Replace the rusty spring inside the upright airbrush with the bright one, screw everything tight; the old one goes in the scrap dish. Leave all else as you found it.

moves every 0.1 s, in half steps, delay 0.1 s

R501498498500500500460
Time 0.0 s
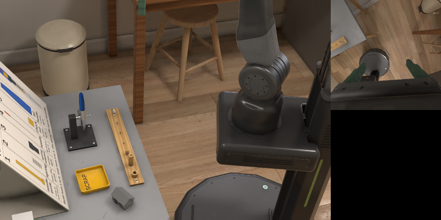C543 R490734624500600500507500600110e556640569

R494498485500508500460
R487500465500518500460
R476500441500534500460
R467498420500550500472
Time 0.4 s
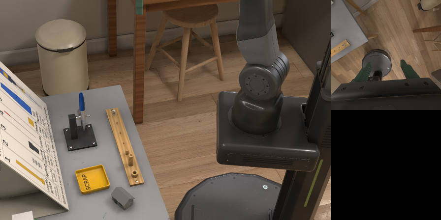C543 R488734620500600500516500599067e556639568

R462498408500564500500
R458500402500574500500
R457500401499580502500
R458500399499582502500
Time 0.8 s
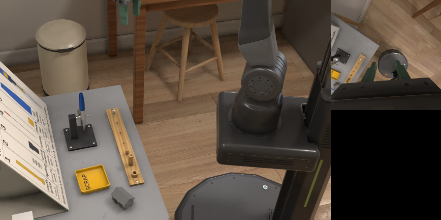C543 R480734600501600500561499579050e556639563

R458500399499584502500
R456502398499588502500
R455502400499590502500
R457502401499588502500
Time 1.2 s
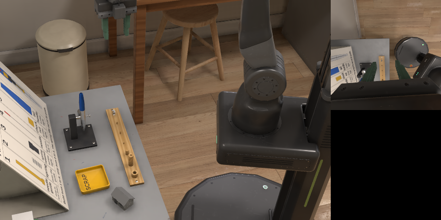C543 R471735578500600501596500527050e554639558

R457504401497586501500
R457506401497586501500
R457508401500584500500
R458510402500578500500
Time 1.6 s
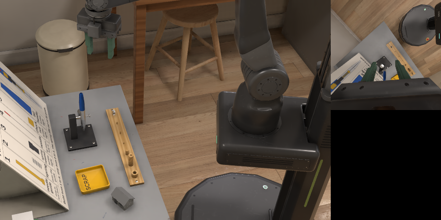C543 R461736557500600500593500464050e547641552

R461512410499570502500
R466516422499558502500
R475520438499546502500
R483524456497534501500
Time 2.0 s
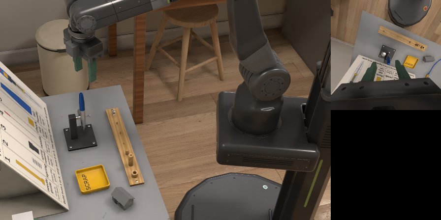C543 R453739538500600501566500425050e539645545

R490520476497520501500
R498514492499510502500
hold
R504500502500502500500
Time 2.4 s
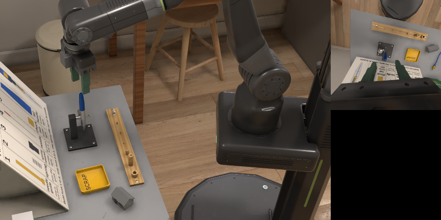C543 R451743533500600500555500417050e535647542

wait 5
R504498502
hold
R504498502
hold
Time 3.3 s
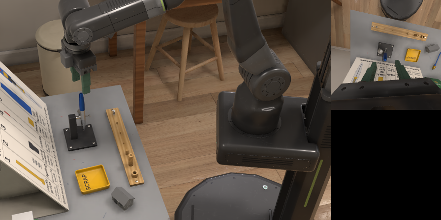C543 R451743533500600500555500416050e535647542

hold
R502508501500500500476
R501520503
R499526502
R499526502
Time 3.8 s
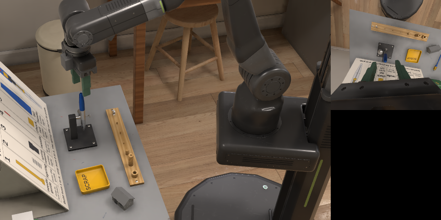C543 R451746534500600500555500416044e534647542

R501532503
R504540502
R502542501
R502540501
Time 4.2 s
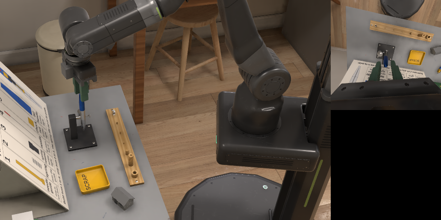C543 R451754534500600500555500416026e531649541

R502534501
R502526501
R504516502
R504512502
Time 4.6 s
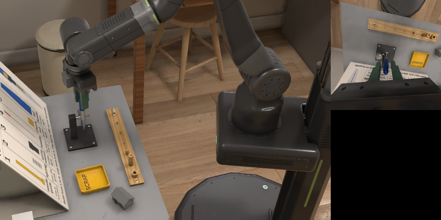C543 R451761534500600500555500416026e528651540

R502508501
hold
R502500501
R502500501500500500474
hold
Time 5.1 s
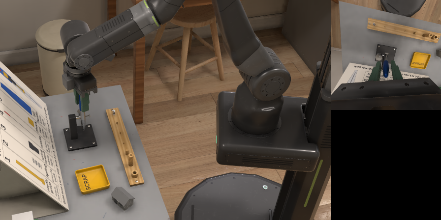C543 R451763534500600500555500416026e527651540

hold
hold
hold
hold
R503496499499454502500
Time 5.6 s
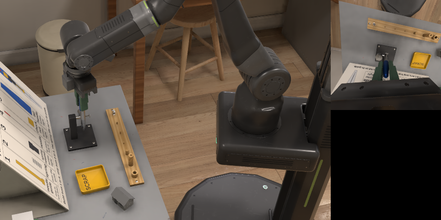C543 R451763534500600500555500416015e527651540

R502496501499408502500
R502496501500390500500
R502496501500388500500
R503496499500388500500
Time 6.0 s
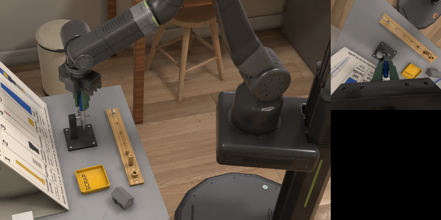C543 R451763534500600500590500456014e527651540

R503496499498388499500
R503496499498388499500
R504496500500388500500
R504496500500388500500
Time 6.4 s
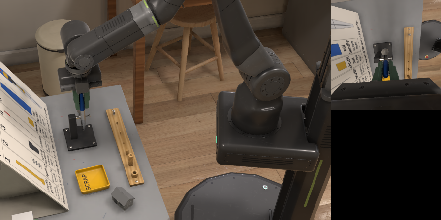C543 R451763534500600500593500537014e527651540

R504496500501388498500
R504496500501388498500
R504496500500388500500
R504496500500388500500
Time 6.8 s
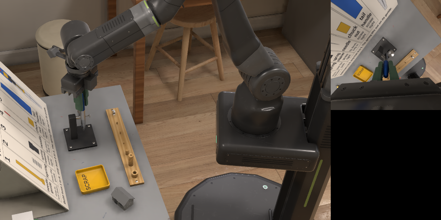C543 R451763534500600500535500594014e527651540

R504496500501388498500
R504496500501388498500
R504496500500388500500
R504496502500388500500
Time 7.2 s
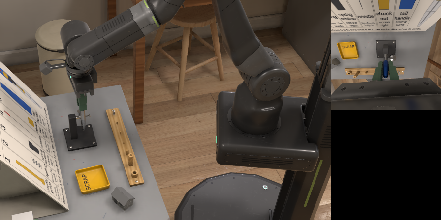C543 R451763534500600500454500589014e527651540

R504496502501388498500
R504496502500388500500
R504496502500388500500
R504496502500390500500
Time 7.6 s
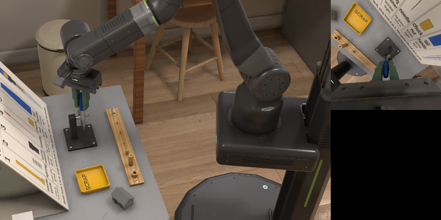C543 R451763534500600500403500526014e527651540

R504496502500388500500
R504496502500388500500
R504496502500396500514
R504496502500434500507
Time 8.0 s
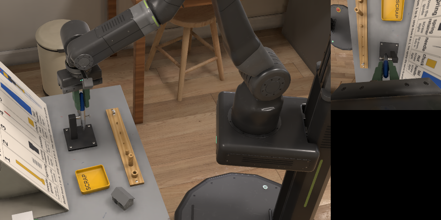C543 R451763534500600500416500446014e527651540

hold
R502498501
R500500500500500500500
hold
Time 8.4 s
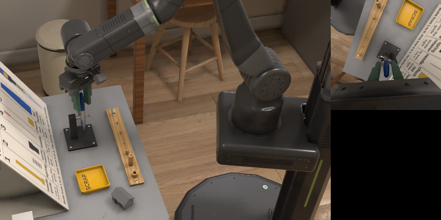C543 R451762534500600500435500424025e527651540

R502500501500508500500
R504498502500544500500
R502498501500584500500
R502498501500604500500
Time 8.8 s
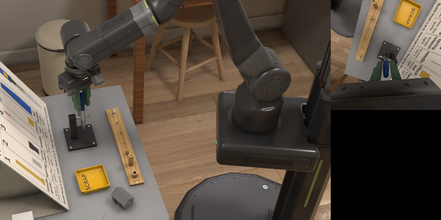C543 R451763534500600500426500433021e527651540

R502500501500606500500
R502498501500606500500
R503498499500606500500
R503498499500606500500
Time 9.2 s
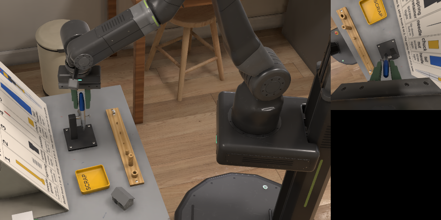C543 R451763534500600500400500505021e527651540

R502498501500608500500
R502498501500608500500
R502498501500606500500
R504498502500606500500
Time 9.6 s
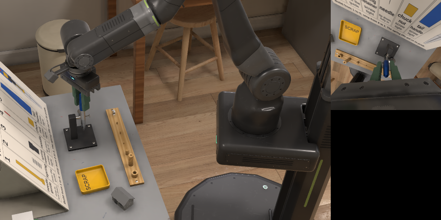C543 R451762534500600500434500575021e527651540

R504498502500606500500
R502500501500606500500
R502500501500606500500
R502498501500606500500
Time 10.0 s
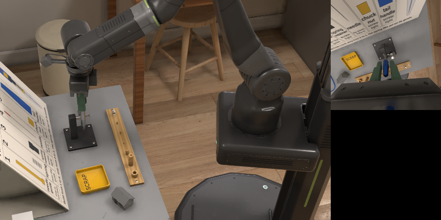C543 R451763534500600500506500600021e527651540

R502498501500608500500
R502498501500608500500
R502498501500606500500
R502498501500606500500
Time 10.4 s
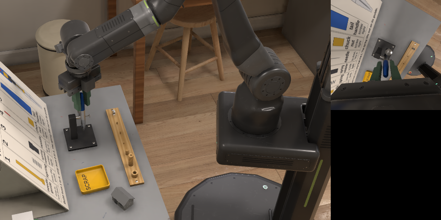C543 R451763534500600500576500565021e527651540

R502498501499606502500
R502498501499606502500
R502498501500606500500
R502498501500608500500
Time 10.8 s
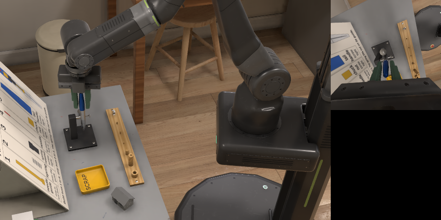C543 R451762534500600500600500492021e527651540

R502500501500600500500
R504498500500562500500
R503498499500522500500
R502498501
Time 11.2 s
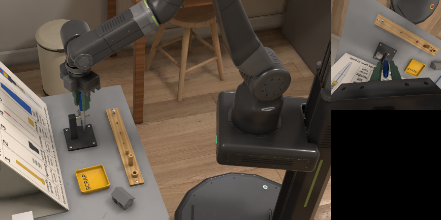C543 R451763534500600500574500432021e527651540

R502500501500500500478
hold
R502498501
hold
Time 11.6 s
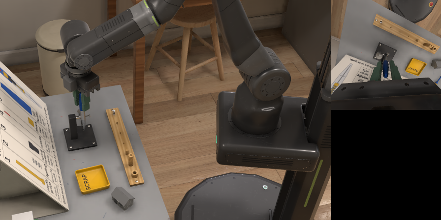C543 R451763534500600500572500431020e527651540

hold
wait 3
R502498501500454500500
R502498501500408500500
R502498501500390500500
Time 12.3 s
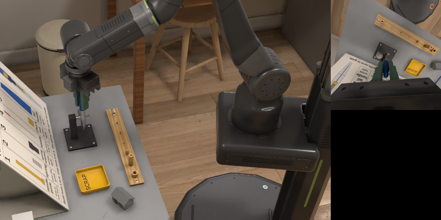C543 R451763534500600500581500441014e527651540

R502498501500388500500
R503498499500388500500
R503498499500388500500
R503498499500388500500
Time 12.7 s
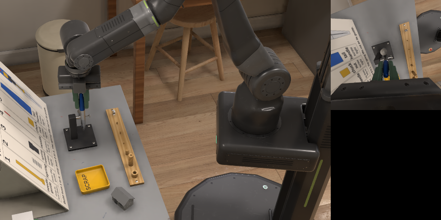C543 R451763534500600500598500520014e527651540

R502496501500388500500
R504498502500388500500
R504498502500388500500
R504498500500388500500
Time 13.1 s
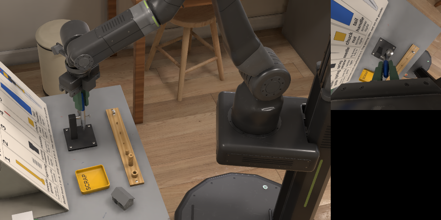C543 R451763534500600500551500586014e527651540

R504498500500388500500
R504498500498388499500
R504496500498388499500
R504498500500388500500
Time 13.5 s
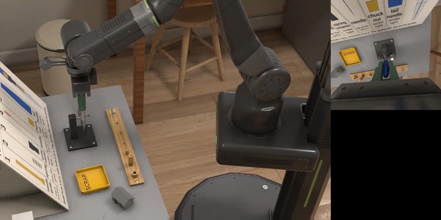C543 R451763534500600500471500596014e527651540

R504498502500388500500
R504498502500388500500
R504498502500388500500
R504498500500388500500
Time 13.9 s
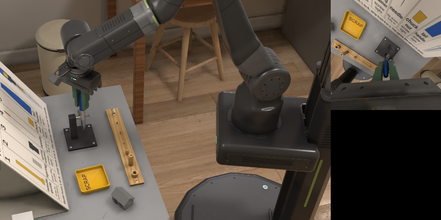C543 R451763534500600500410500543014e527651540

R504498500500388500500
R504498500500388500500
R504498502500388500500
R504498502500388500500
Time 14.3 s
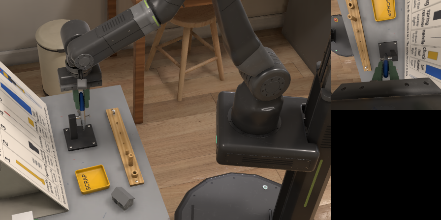C543 R451762534500600500408500462014e527651540

R504498502500396500514
R504498502500434500507
hold
hold
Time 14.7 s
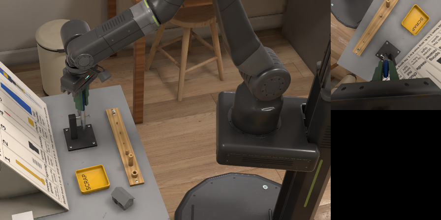C543 R451762534500600500454500411016e527651540

R502498501
hold
R502498501500508500500
R502498501500544500500
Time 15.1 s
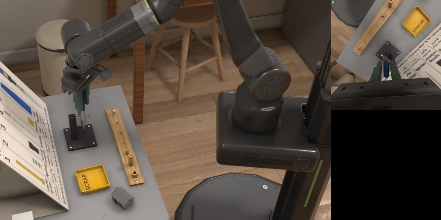C543 R451762534500600500455500411021e527651540

R502498501500584500500
R502498501500602500500
R502500501500606500500
R502500501500606500500
